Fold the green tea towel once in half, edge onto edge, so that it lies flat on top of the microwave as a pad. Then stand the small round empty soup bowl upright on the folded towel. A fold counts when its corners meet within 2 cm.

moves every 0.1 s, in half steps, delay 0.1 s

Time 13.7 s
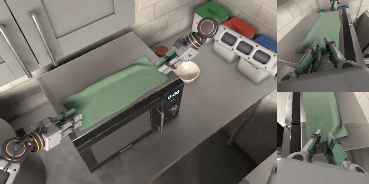C554 R518687415431570484474497597019e629656352 L435688356554543572582495442021e403651214

R507506489 L503506493500510500503
R509506488 L503506493500508500500
R509504488 L503506493498508501504
R509504488 L505506492498508501500
R507504489 L503506493498506501500
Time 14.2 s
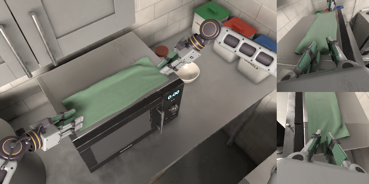C554 R520687413431570484475497597017e631656351 L436688355559543568577496436034e403653215

hold
R501500495 L502502496
R501492497 L502492496e505490509
R503482498 L500482496
R508470502 L493470492
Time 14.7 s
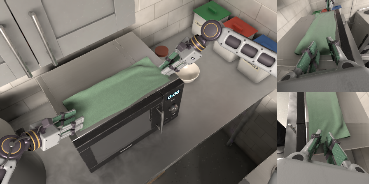C554 R521687412431571484475497597017e632657351 L436688354560544567575497434034e403652215

R511466503 L490468487
R509478499 L491476489
R502490496
hold
hold
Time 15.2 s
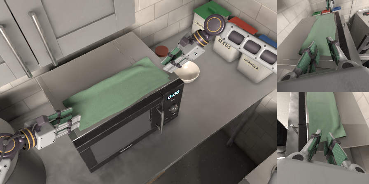C554 R523682413431571484474497597019e632655350 L434682353560544566575496434034e404650214

hold
hold
hold
R501496497
hold
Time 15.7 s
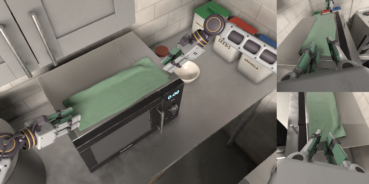C554 R523682413431571484474497597019e632655350 L434683353560544566575496434034e404650214

R499496498 L501498497
hold
R500496496500500500526
R493502483497500499500 L500504504505500504500
R484510470495500499500 L500510516508500509500
R482518466 L503518517507500508500
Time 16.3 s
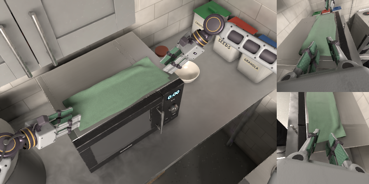C554 R522683412431571483474498597039e632655350 L434683354560544567575498434034e404651214

R485522474 L506518510
R493518483 L505516501
R498514492 L503510498
R501506495
hold
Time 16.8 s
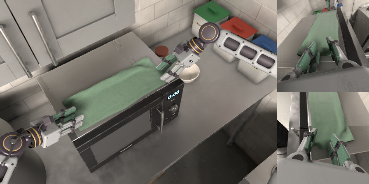C554 R519688407431570482474500597045e633656350 L435688357559544568575502434034e403653217

R501506497499500498494
hold
hold
hold
hold
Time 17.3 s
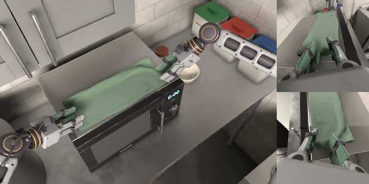C554 R519687407431571482474500597039e633656350 L435688357559544568575502434034e403653217

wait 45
R501508497500500500495
hold
hold
R500508500
R500508500501500497494
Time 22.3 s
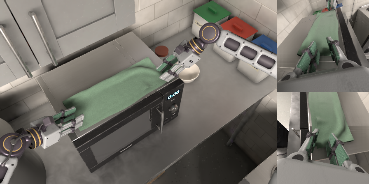C554 R519687407431570482475500597034e633656350 L435688357559544568575502434034e403653217

hold
R502506499500500500495
hold
hold
hold
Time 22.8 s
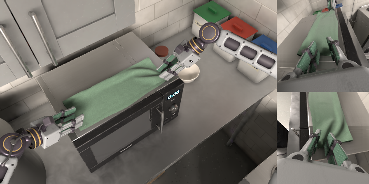C554 R519687407431570482475500597023e633656350 L435688357559544568575502434034e403653217

R500504500501500497500
R500498500
R502488499
R514472508 L501494497
R528458520 L500488496
R547460540 L498476492
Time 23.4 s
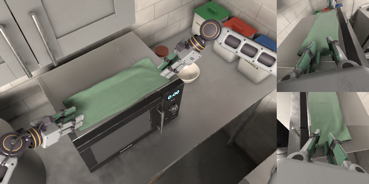C554 R520684409432571482475500597023e632655350 L435687357559544568575502434034e403653217

R562470554e488502507 L492468491
R566482561e482506513 L489468490
R558494559 L489476490
R535498540 L492484491
R513498513 L494492494
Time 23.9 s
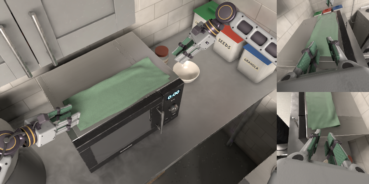C554 R535680424432571482474500597023e631656351 L433681356558544568575502434034e404651215

hold
hold
hold
hold
R487498478 L503498498
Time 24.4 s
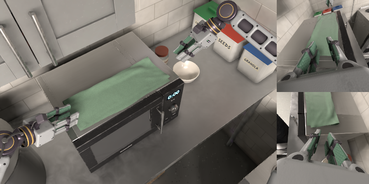C554 R536680424432571482474500597023e630656351 L433681355559544568575502434034e404650215

R471498455497500499500
R455496432 L503500498501500502500
R447494418497500499500 L503500498
R441496412497500499500 L506500499503500501500e503496510
R441498412496500500500 L507500500
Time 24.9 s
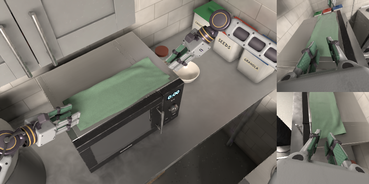C554 R526680411432571481475502597023e634655349 L434681356558544568575503434034e404650215

R441502412496498500500 L508504502501500502500
R440506415496498500500 L508506502501500502500
R442514423497500499500e487494505 L510512501
R447520434e485498509 L507514500
R459524455 L505516501
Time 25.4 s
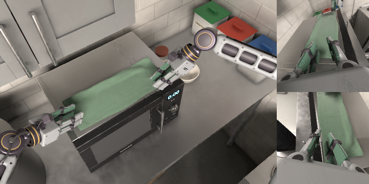C554 R511683390433571479475505597023e634654348 L436684357558544569575504434034e404650216

R472524472 L505514501
R487522487 L504514500
R497514495 L501508497
R502506499 L499504494
R501508497500500500503 L496500493
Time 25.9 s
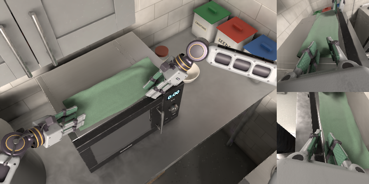C554 R505687385432571479475505597023e633654349 L437688358558544569575504434034e404652217

R502506499499500498503 L494500494
R502506499499500498503 L494500494
L494500494
L493500492
hold
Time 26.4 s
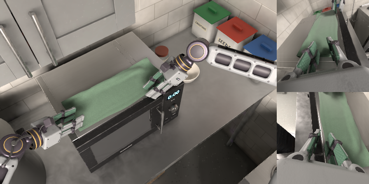C554 R505687385432570479475504597026e633654349 L435688356558543569575504434034e403652216

hold
hold
R502508499
L498500497
R505508501 L497500495
R508510502 L494500494
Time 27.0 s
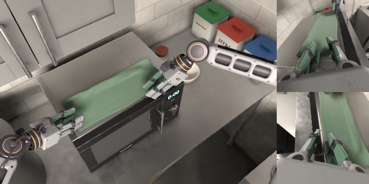C554 R505687385432570479474504597026e633654349 L435688356558543569575504434034e403652216

R509510504 L494500494
R509508504 L497500495
R508500502 L498502497
R508490502
R505490501
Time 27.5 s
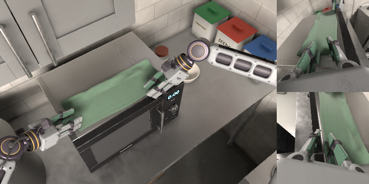C554 R506687386432570479474504597025e633655349 L434688355558543569575504434034e403653215

hold
L500502496
hold
R502492499
R512474505
R525456515
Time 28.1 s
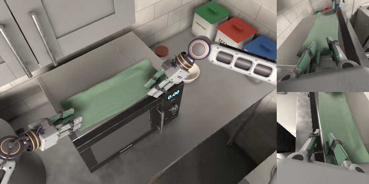C554 R507686386433571479475505597026e633654349 L434688355558543569575504434034e403653215

R553458534506498494500
R575472551512494488504
R589486559519494484500
R591498563522492482505e509504495
R590512565523492480500e506508499
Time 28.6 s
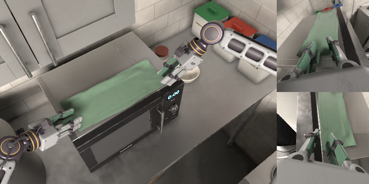C554 R521679396438576482472499596030e637653347 L434688355558543569575504434034e403653215

R585528568521492481500
R577542566521494481500
R569558566523494480505
R560570562523492480500
R552580560523492480503
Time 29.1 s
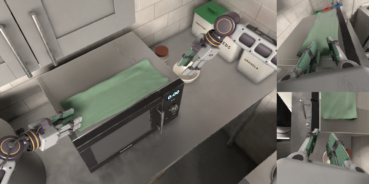C554 R542687414452587495465486593038e639656346 L434688355558543569575504434033e403653215

R545586557523492480500
R542588554524494481500
R540588555524494481500
R539590554524492481505e488514512
R539590554524492481500e488516512
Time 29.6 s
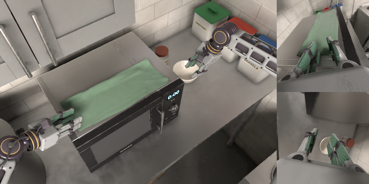C554 R554710430467594510456476586041e639659347 L434688355558543569575504434034e403653215

R538588552524492481500e485514514
R536580549522494482500e483512515
R530570543517494485500e479506515
R524556532511496491500e476496514
R516538523505498497503e477494512
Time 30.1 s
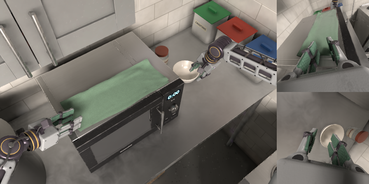C554 R564732443480595524446469578046e637663350 L434688355558544569575504434034e403653215

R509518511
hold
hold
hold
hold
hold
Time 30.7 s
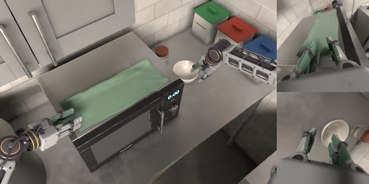C554 R566738447481595526445468577049e635662351 L434688355558543569575504434034e403653215

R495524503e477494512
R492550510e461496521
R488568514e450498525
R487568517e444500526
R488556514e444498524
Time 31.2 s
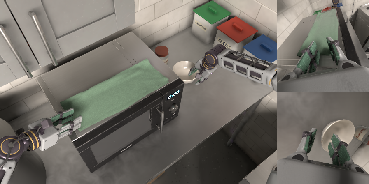C554 R564749450481595526445468578049e629662354 L434688355558543569575504434034e403653215

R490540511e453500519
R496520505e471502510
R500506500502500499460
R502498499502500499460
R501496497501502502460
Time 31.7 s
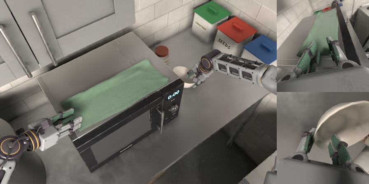C554 R563757452482595526445468577047e621661357 L434688355558543569575504434034e403653215

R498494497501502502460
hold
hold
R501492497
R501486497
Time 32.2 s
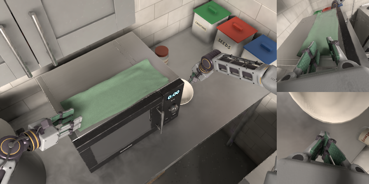C554 R563757452481594527446467578000e621661357 L434688355558543569575504434034e403653215

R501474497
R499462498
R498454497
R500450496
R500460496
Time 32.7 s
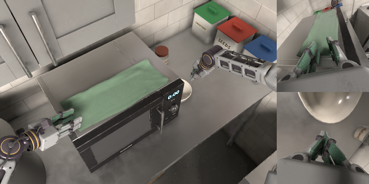C554 R563749452481594527446467577000e623659356 L434688355558543569575504434034e403653215

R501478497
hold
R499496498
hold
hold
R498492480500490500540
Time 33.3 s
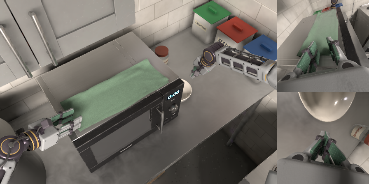C554 R563745452481594527446467577000e624657355 L434688355558543569575504434034e403653215

R495488464500482500540
R494484447500474500540
R492482440499468498532
R492484435499464498500
R491486438500464500500
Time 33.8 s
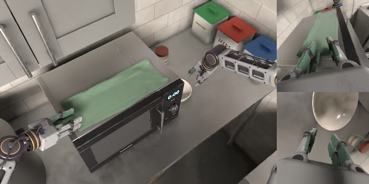C554 R562743443477594523433467567049e631657351 L434688355558543569575504434033e403653215

R491490442498464501500
R490496448497466499500
R486514453499472498500
R480532458500480500500
R479550476498490501500
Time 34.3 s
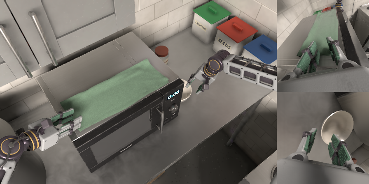C554 R559743430471595516416467544048e639660347 L434688355558543569575504434033e403653215

R478558494
R481552504
R488536503
R493514500
R498502497
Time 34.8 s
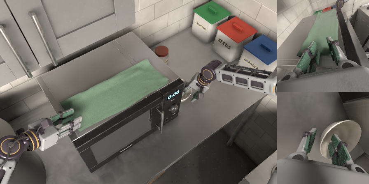C554 R554756428470595513414468540049e634662351 L434688355558543569575504434034e403653215

hold
R501496497502500499460
R501494497502500499460
R499494498500500500460
R501496497500500500465
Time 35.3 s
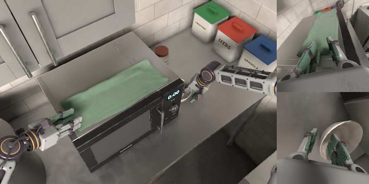C554 R554757428471595514414468540035e634662351 L434688355558543569575504434034e403653215

hold
hold
R499492498
R499486498
R499478498
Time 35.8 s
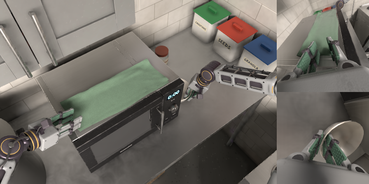C554 R554757428471595514414468540011e633662352 L434688355558543569575504434034e403653215

R505466501
R515456505
R520448509
R519450512
R511466507
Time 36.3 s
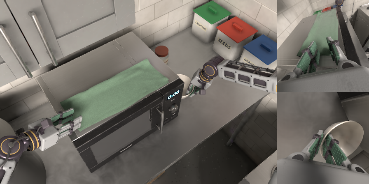C554 R556749429471595514414468540011e636661350 L434688355558543569575504434033e403653215

hold
hold
hold
R501472497501500502500
R501448497
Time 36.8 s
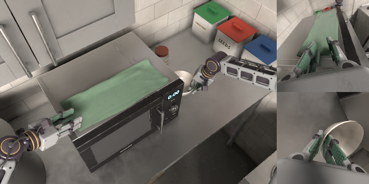C554 R558745431471595514414468540011e637660349 L434688355558543569575504434034e403653215

R499426498
R500416496501502502500
R498402497
R498392497500502500500
R499386498500502500500
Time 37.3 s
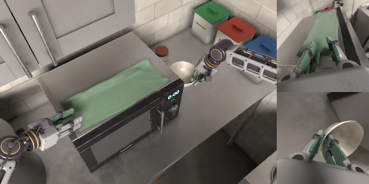C554 R558726431470594514415467541011e640657346 L434688355558543569575504434033e403653215

R499386498501504502500
R498384497
R498384497500502500500
R494386494500502500500
R488388491
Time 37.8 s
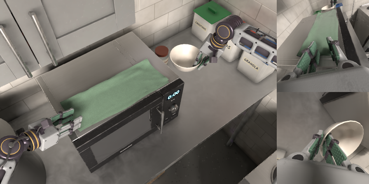C554 R558697431471595515415468542011e638649344 L434688355558543569575504434033e403653215

R475392482501502502500
R461398470501502502500
R441418456501504502500
R426438446
R417460438
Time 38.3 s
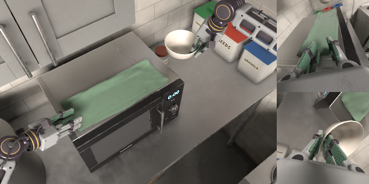C554 R548674424471594515417467545011e632639342 L434688355558543569575504434033e403653215

R413478435501502502500
R412488434
R409492433501502502500
R412492434
R411492432
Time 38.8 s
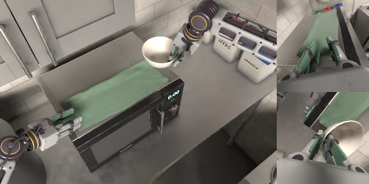C554 R525670408472595516417468546011e624630340 L434688355558543569575504434034e403653215

R412494434499502503500e447480506
R412496434e446494516
R410498435e446504523
R413502435501500502500e446516530
R417512438e444520531
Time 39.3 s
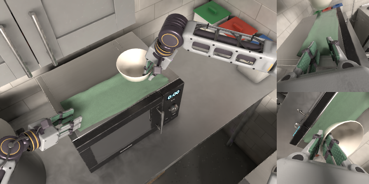C554 R502670392472595516418468547011e611626342 L434688355558543569575504434034e403653215

R428522445e448526531
R444534457e460522523
R464544470
R484542484
R496534493
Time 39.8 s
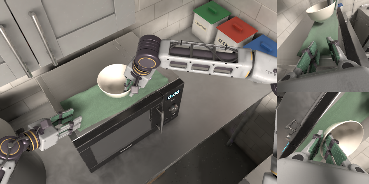C554 R486679381473595516418468547011e601630348 L434688355558543569575504434034e403653215

R503522498
R503512498
R502502499501500502500
hold
hold
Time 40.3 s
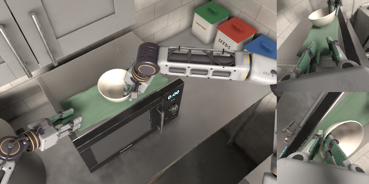C554 R486684381472595516418468547011e601631348 L434688355558543569575504434033e403653215

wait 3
R503496498
hold
hold
R502496499501500502500
hold
R502496499500500500529
hold
hold
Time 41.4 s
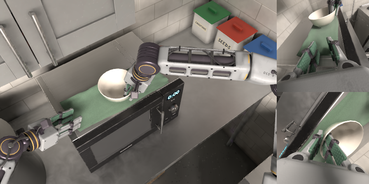C554 R486684381472595516418468547015e601631348 L434688355558543569575504434033e403653215

hold
R503494498 L502500499
R507480496 L502486499
R514462492 L504466495
R522440487 L511444479
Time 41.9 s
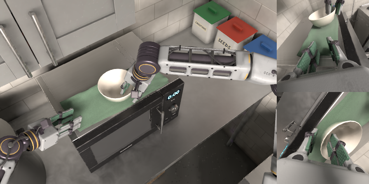C554 R487683381472595516418468547040e601631348 L434687355558544569575504434034e403653215

R530424480 L519434458e508470467
R548420467 L529436432
R565428457 L536444416
R572446453e557504487 L537456413
R568464455 L533464422
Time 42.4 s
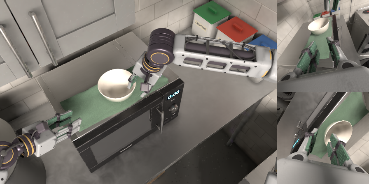C554 R496666374472594516418467547040e610627343 L439673343558543569575504434034e404647202

R556480465 L527472440
R541486476 L519480458
R524492486 L510488478
hold
hold
